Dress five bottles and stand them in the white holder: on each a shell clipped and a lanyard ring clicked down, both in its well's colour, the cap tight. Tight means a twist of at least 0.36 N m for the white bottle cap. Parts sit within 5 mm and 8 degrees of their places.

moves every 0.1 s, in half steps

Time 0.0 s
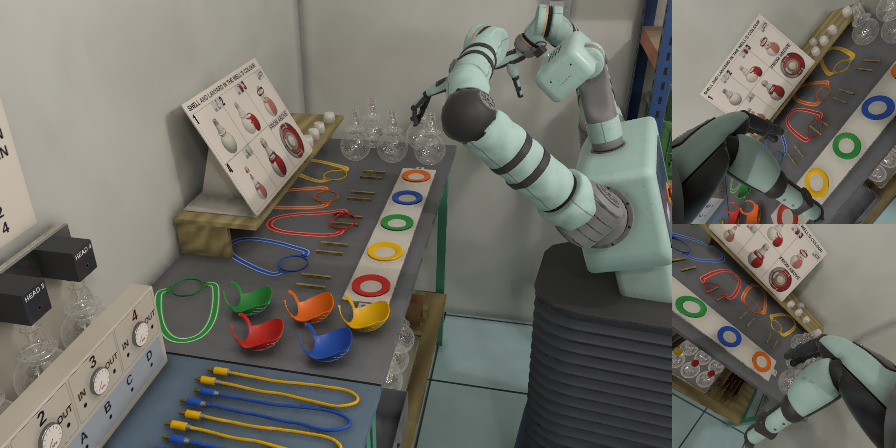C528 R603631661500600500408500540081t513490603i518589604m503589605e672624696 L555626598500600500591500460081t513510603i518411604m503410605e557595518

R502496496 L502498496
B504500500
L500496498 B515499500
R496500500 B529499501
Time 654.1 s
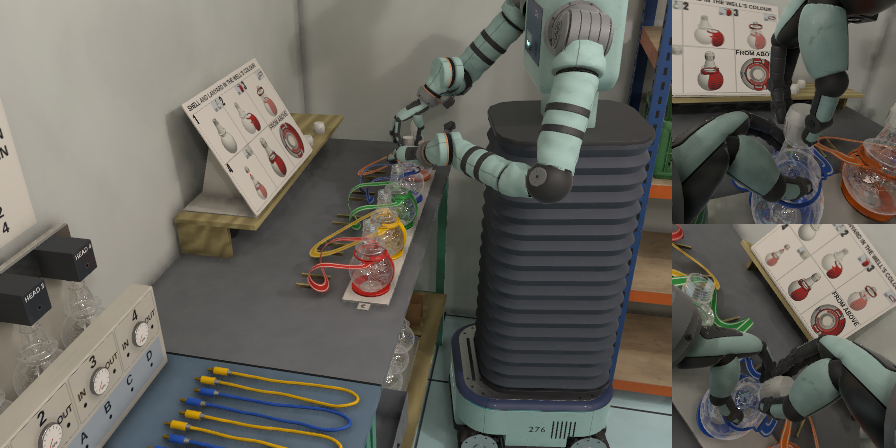C528 R544659656500600500400500504028t514516605i520554605m506560607e587639724 L544673656507564577598509483043t515489604i520438605m506430605e607646558

Ri500501499m500501499
Rt500497499i500501499m500501499
R502500502500484500500t499494500i500510499m500507499
R502500502500444500500t499492500i500516500m500510499
R502498502500412498500t499496500i499517499
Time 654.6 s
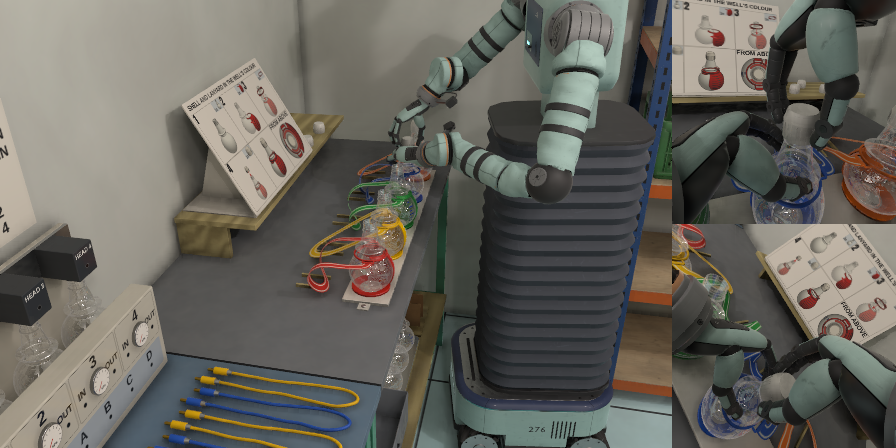C528 R544660656499600501401500485041t513511604i520563605m506567605e584634730 L544673655507564577598509483043t515489604i520437605m505430605e606646558

R502496504500398498500i500508500m500503500
R502496504498394498500i500501500
R504496502498392498500
R502494500498394498500i500498501m500499500
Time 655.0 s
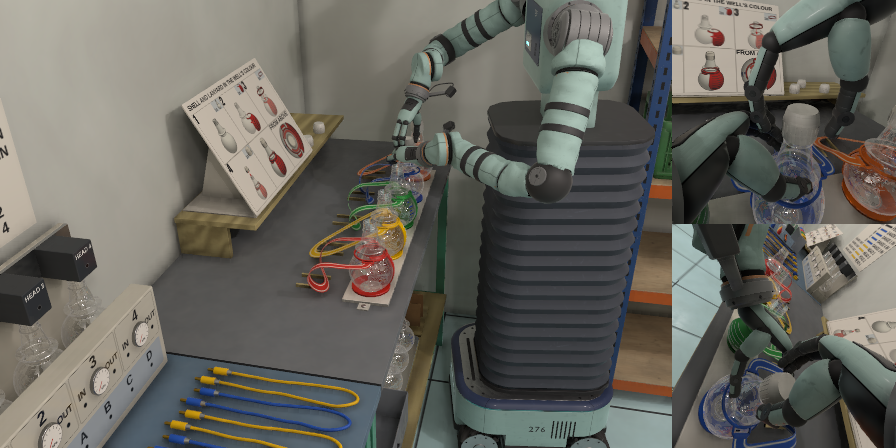C528 R545660656500600502442501419048t513510604i520570605m505570605e578620745 L544673655507564577598509483043t515489604i520437605m505430605e606646558

R500494500496394498500
R500496500496394498500e473470482
R500496500498394498500
R500494500498394498500
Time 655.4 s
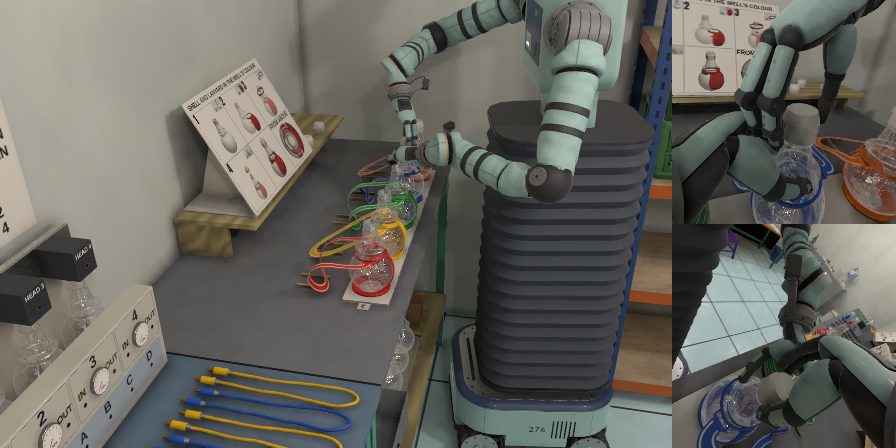C528 R545660656500600501508501400047t513509604i520569606m505569605e572612742 L544673655507564577598509483043t514489604i520437605m505430605e607646558

R500494500498394500500
R502496500498410500500
R502496498500450498500
hold
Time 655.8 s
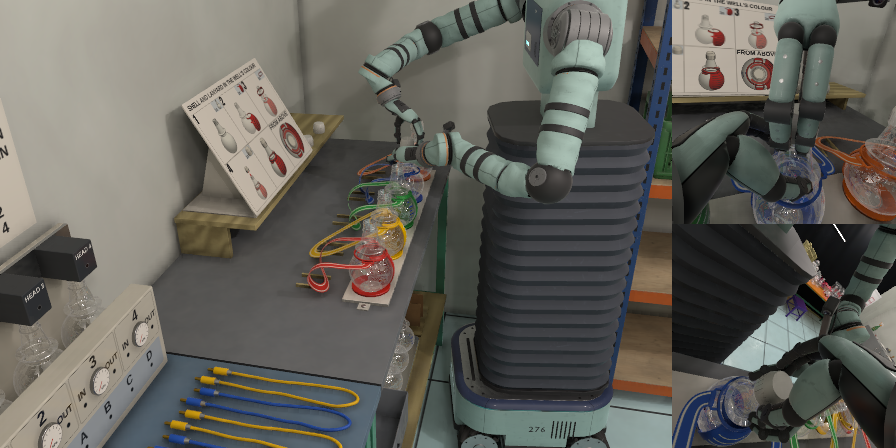C528 R544660656500600500572499430047t513509604i520569606m506569605e566609730 L544673655507564577598509483043t515489604i520437605m505430605e607646558

hold
hold
hold
R502498502500502502500t500502501i500498500m500498500
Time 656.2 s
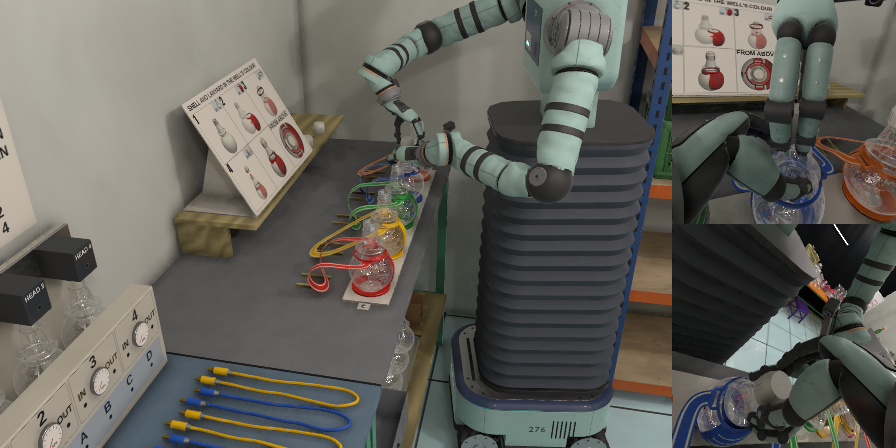C528 R545660656500600500572500431047t513509604i520569606m506569605e566608730 L544673655507564577598509483043t514489604i520437605m505430605e607646558

Rt500505501i500495500m500495500 Lt501467491i498515497m500514497
R502496500500502500500t500505500 Lt502461487i498518495m500517495
Rt500504500i500495500m500495500 Li498519495m499518495
Rt500499500i500494500m500495500 Lt502461486
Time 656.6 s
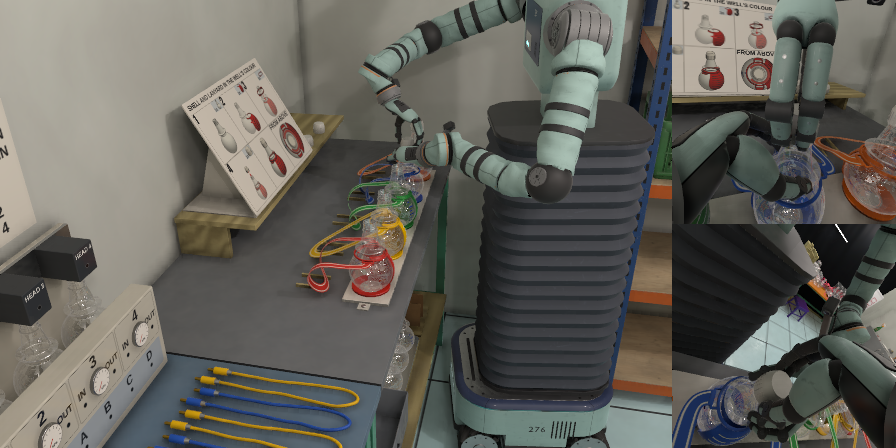C528 R545660656500600500571500430039t513513605i520564606m505564605e566609730 L544673655507564577598509483042t514489605i520438605m506430605e607646558

R502498502500508500500t500499500i500494500m500495500
R502498502500544500500i500494500m500495500
R502498500500580500500i500494500m500495500
R502498502500598500500i500494500m500495500
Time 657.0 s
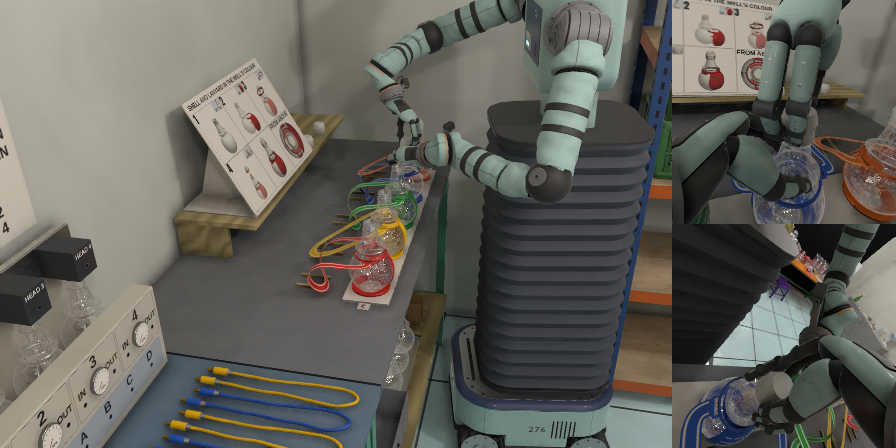C528 R545660656500600501545501411034t513512605i520558606m506559605e569610737 L544673655507564577598509483041t514488605i520438605m505430605e606646558

R502500504498604502500t501508499i500496499m500497499e534512560
R502500502498606502500t502525494i498489496m499490496
R502500500500604502500t504539486i497482493m499483492e526524526
R502500500500604502500t505541483i497479491m499480490
